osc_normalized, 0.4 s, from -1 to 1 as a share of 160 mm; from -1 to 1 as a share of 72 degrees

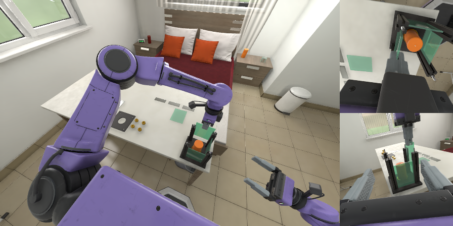R 356 -227 189, 28 96 4, 96 -28 0, 94. L 479 -9 199, -1 0 -100, -100 3 1, 3. Base. Camera 120 30 688, 58 25 -77, 40 -92 0

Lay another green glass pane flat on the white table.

[0.000, 0.000, 0.000, 0.000, 0.000, 0.000, -1.00, 0.000, 0.003, 0.063, 0.000, 0.000, 0.000, 0.92, 0.000, 0.000, 0.000]
